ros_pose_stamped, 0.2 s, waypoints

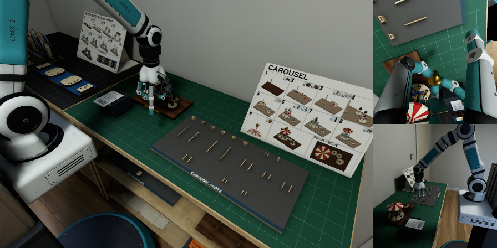R 499 -18 140, 0 0 -100, -31 95 0, 21, tips 0 -18 132, 94 -31 143, 11 15 132, -11 15 132, -90 -29 145. Base. Camera -31 -570 644, 61 45 -65, 60 -80 1
pose: {position: {x: 0.4988, y: -0.0179, z: 0.1399}, orientation: {x: -0.157, y: 0.988, z: 0.000, w: 0.001}}
gripper: {position: 0.0206}
thumb: {thumb_x: 0.0000, thumb_y: -0.0183, thumb_z: 0.1319}
index: {index_x: 0.0943, index_y: -0.0309, index_z: 0.1431}
middle: {middle_x: 0.0107, middle_y: 0.0149, middle_z: 0.1322}
ring: {ring_x: -0.0110, ring_y: 0.0145, ring_z: 0.1324}
little: {little_x: -0.0896, little_y: -0.0293, little_z: 0.1451}
base: {forward: 0.0000, left: 0.0000, turn_left: 0.000}

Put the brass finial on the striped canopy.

pose: {position: {x: 0.5266, y: 0.0143, z: 0.1601}, orientation: {x: -0.307, y: 0.952, z: 0.003, w: 0.003}}
gripper: {position: 0.0057}
thumb: {thumb_x: 0.0000, thumb_y: -0.0097, thumb_z: 0.1260}
index: {index_x: 0.0940, index_y: -0.0309, index_z: 0.1433}
middle: {middle_x: 0.0052, middle_y: 0.0081, middle_z: 0.1272}
ring: {ring_x: -0.0053, ring_y: 0.0076, ring_z: 0.1272}
little: {little_x: -0.0895, little_y: -0.0293, little_z: 0.1452}
